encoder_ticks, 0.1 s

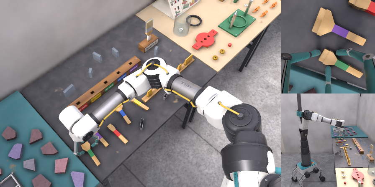R joints 69 46 -84 94 74 -82 -84, 604 -262 15, -1 0 -100, -68 73 0, 47, tips 0 -30 200, 26 15 199, -26 15 199. Torso joints 369. Base. Camera 307 160 1188, 5 -53 -84, -100 -10 0
2836,2572,1096,3122,2886,1118,1087,47,0,-30,200,26,15,199,-26,15,199,369,0,0,2048

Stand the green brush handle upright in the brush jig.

2833,2571,1095,3120,2882,1123,1086,47,0,-30,200,26,16,199,-26,16,199,369,0,0,2048
